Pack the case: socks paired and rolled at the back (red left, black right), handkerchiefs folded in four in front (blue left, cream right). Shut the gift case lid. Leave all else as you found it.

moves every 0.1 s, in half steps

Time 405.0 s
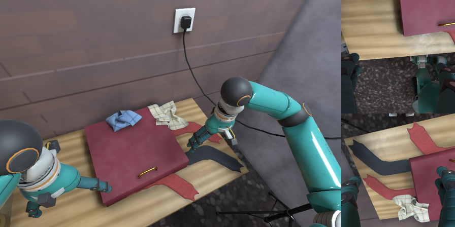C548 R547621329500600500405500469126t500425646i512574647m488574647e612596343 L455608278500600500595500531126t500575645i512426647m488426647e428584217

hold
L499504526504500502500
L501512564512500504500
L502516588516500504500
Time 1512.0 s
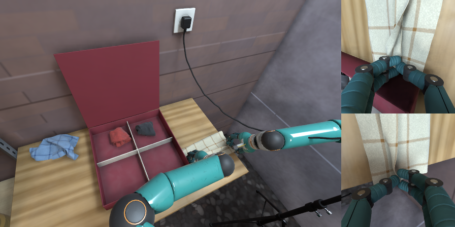C548 R589669358478587545462450578000t500494644i512507646m488506646e675598331 L540670333478587545539550422000t500504643i512497645m488495645e491603268

hold
R500500500
L500498502
L496496510
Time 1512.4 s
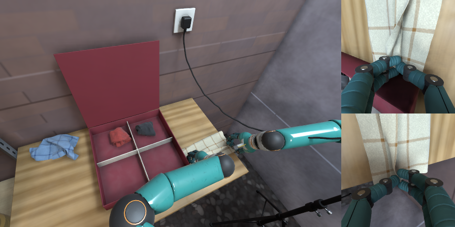C548 R590669358478587545462450578000t500494644i512507646m488506646e675598331 L540670333478587545539550422000t500504643i512497645m488495645e491603268

R500500500498500498500 L492494516
R502498498488500492500t500504498i500496498m500496498 L494494514t500497499i500501500m500503499
R502498498476500487500t500497501i500502500m500502500 Lt500504501i500495501m500497501
R502498498468500485500t500493502i500505501m500505501 L500498502t500508502i500492502m500493501
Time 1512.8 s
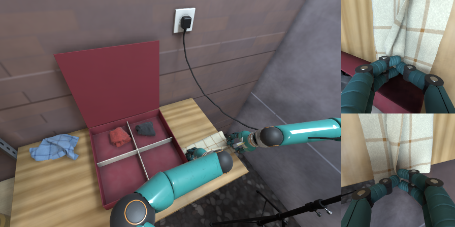C548 R590669358482591537459459582000t500493644i512507646m488506646e673597331 L538669336478587545539550422000t500505644i512496645m488495646e491602268

R502498496468500485500t500492502i500506501m500507501 L500496500t500508502i500491502m500493501
R502498492472500487500t500489501i500510501m500511501 L500492498496500498500t500513502i500488501m500488501
R504500490478500490500t500495500i500505500m500505500 L502486494492500498500t500505501i500495501m500495501
R504498490484500492500t500490500i500510500m500510500 L506482490492500496500t500508500i500491500m500492500
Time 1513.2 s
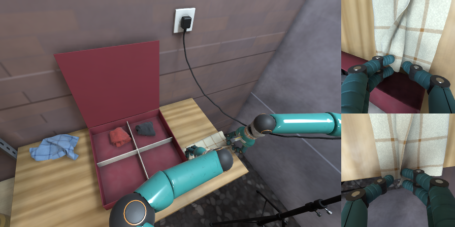C548 R591669356490598518457479588014t500484645i512514647m488515647e668597333 L539667335479588543539548421013t500516646i512486647m488485647e491601268

R504496490488500494500t500497500i500504500m500504500 L510478488492500496500t500503500i500496500m500497500
R502488494t500493500i500508500m500508500 L508476490492500496500t500505500i500495500m500495500e504478500
R502480500t500497500i500504500m500504500 L508474490494500498500i500497500
R502476502t500496500i500504500m500504500 L506476488494500498500
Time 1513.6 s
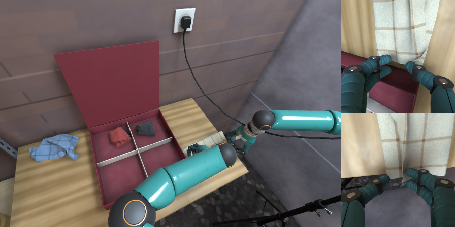C548 R591667354494599512456487589029t500476645i512523646m488523647e667596333 L541662333481591538540542419025t500522646i512480647m488480647e491597268

R500476502502500500500 L508476488494500498500i500498500m500498500
R498474502t500498500i500502500 L508474490494500498500
R498476500i500501500m500501500 L508476492494500496500
R500486500 L504486496
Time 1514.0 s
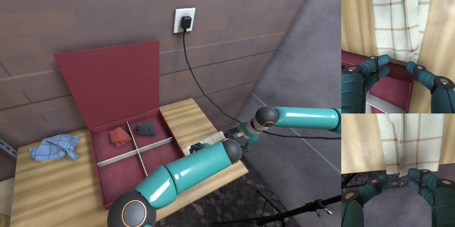C548 R591661355494599512456486589034t500474645i512525647m488525647e668594332 L542656330483593534541538417028t500523646i512478647m488478647e491595267

hold
L500500500
hold
L500500502i500501500m500501500
L500508518
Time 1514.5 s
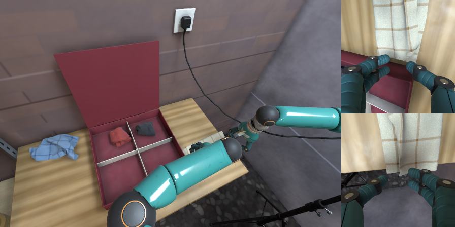C548 R591661355494599512456486589034t500474645i512525647m488525647e668594332 L542656331484593534541537417027t500523646i512478647m488478647e492595267

L501516534
L499520540
L497520538
L497524524
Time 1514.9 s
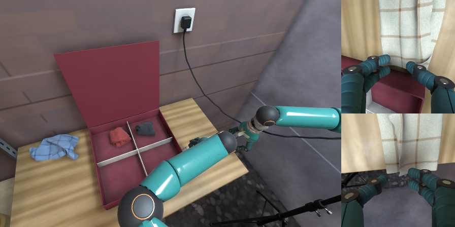C548 R591661355494599512456486589034t500474645i512525647m488525647e668594332 L542660338484593533541537417027t500523646i512479647m488479647e495598271

L500530512
L500532506
L498530502502500500500
L498520490e496502498
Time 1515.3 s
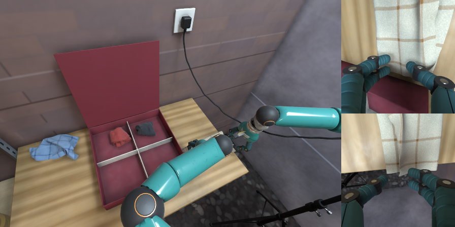C548 R591661355494599512456486589034t500474645i512525647m488525647e668594332 L542667340484593534541538417027t500523646i512479647m488479647e496602272

Re502494498 L501508476
R500498500 L501500472
L503498470
L505500468
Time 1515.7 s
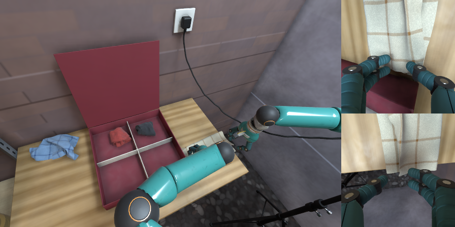C548 R591660355494599512456486589034t500474645i512525647m488525647e668593332 L542667333484593534541538417027t500523646i512479647m488479647e493601270

L505502466
L507500468
L507496470
L504480478498500500500
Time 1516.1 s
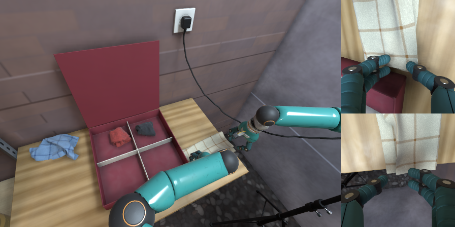C548 R591661355494599512456486589034t500474645i512525647m488525647e667593332 L544667327484593534541538417027t500523646i512479647m488479647e491601268

L502462488t500501500i500499500m500499500
L502454494496500500500e500470496
L500454494t500501500i500498500m500498500e500468494
L498452494496500498500e498472492
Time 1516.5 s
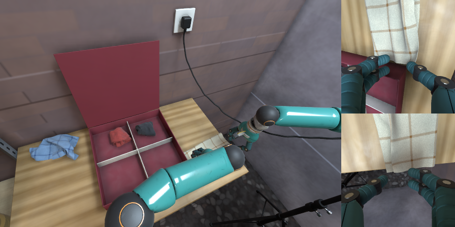C548 R591660355494599512456486589034t500474645i512525647m488525647e667593332 L544657325484593532541536416029t500523646i512478647m488477647e491595266

L498454494e498474492
L498474496
hold
hold
hold
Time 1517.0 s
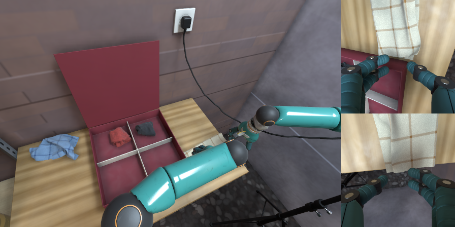C548 R591661355494599512456486589034t500474645i512525647m488525647e667592332 L544652324485594531541535416030t500524646i512477647m488477647e490592265

hold
R502500500 B501500500
R508500498 B502501501
R512500496500502500500 B504502502
R514500494 L500500500 B505503503
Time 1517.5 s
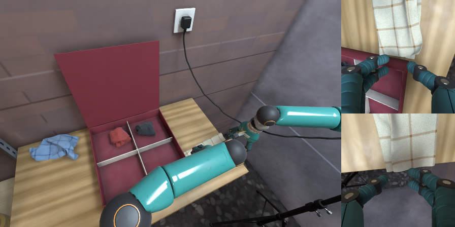C548 R592661355494599512456486589034t500474645i512525647m488525647e668592332 L543652325485594531542535416030t500524646i512477647m488477647e489592266

R520500492500502500500 B506504504
R524500491 B507505505
R528500491500502500500 B508506506
R530502491 B510507506
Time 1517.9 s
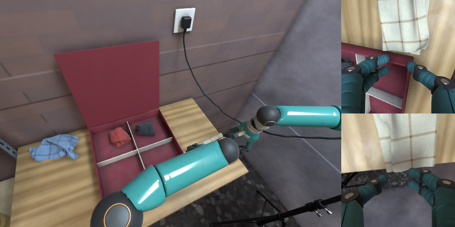C548 R592660355494599513456486589034t500474645i512525647m488525647e668592334 L538652326484594531543535417030t500524646i512477647m488477647e485592266

R534500489500502500500 B511507507
R536500487500504500500 B511507507
R540500485 B512508508
R542500485498504500500 B513508508
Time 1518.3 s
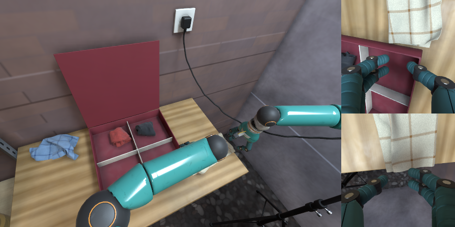C548 R592660355493599513456485589034t500474645i512525647m488525647e668591335 L529652327483594531545535418030t500524646i512477647m488477647e479592266

R540500485 B513508508
R544500485500504500500 B513509508
R546500483 B514509509
R544500483500504498500 B514509509
